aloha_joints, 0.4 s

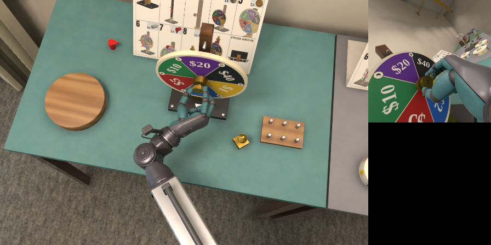R joints -24 76 197 78 79 5, 811 115 229, 96 -28 0, -27 -93 24, 25, tips 14 26 122, 24 67 123, 6 66 122, -8 28 65, -16 31 56. Torso joints 703. Base. Camera 422 194 1131, 32 -3 -95, -11 -99 0
[-0.423, 1.323, 0.197, 1.366, 1.384, 0.092, 0.27, 0.014, 0.026, 0.122, 0.024, 0.067, 0.123, 0.006, 0.066, 0.122, -0.008, 0.028, 0.065, -0.016, 0.031, 0.056, 0.703, 0.000, 0.000, 0.000]

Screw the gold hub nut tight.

[-0.416, 1.464, 0.175, 1.920, 1.226, 0.535, 0.11, 0.020, 0.050, 0.113, 0.021, 0.054, 0.120, 0.006, 0.056, 0.119, -0.008, 0.029, 0.064, -0.016, 0.031, 0.057, 0.703, 0.000, 0.000, 0.000]
